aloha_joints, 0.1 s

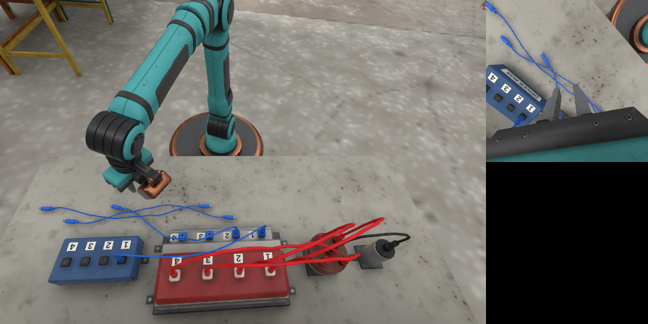R joints 43 2 97 -9 83 -75, 485 -438 144, -14 -9 -99, -55 83 1, 24. Base. Camera 892 -355 720, -50 32 -81, 44 89 8
[0.743, 0.038, 1.697, -0.160, 1.450, -1.306, 0.22, 0.000, 0.000, 0.000]

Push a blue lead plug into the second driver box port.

[0.745, 0.057, 1.717, -0.382, 1.387, -1.501, 0.22, 0.000, 0.000, 0.000]
